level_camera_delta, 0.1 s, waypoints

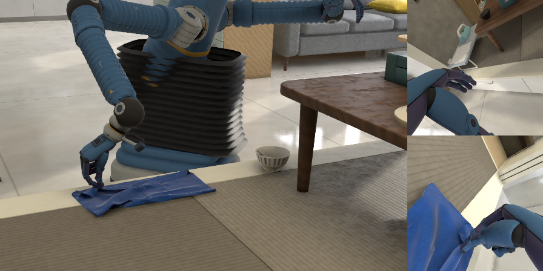R -294 706 1638, -7 97 23, -89 5 -45, 0, tips 17 30 145, 16 46 141, 6 35 72, -9 35 59. L 551 322 2447, 0 100 0, -94 0 33, 116, tips 15 27 139, 23 -111 142, 6 -111 142, -10 -112 137. Camera 749, 1 32 95, 100 -2 0

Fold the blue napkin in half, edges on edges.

R495494509471501485501t499506500i500494498m500500496r500501499 L500500500500500500500
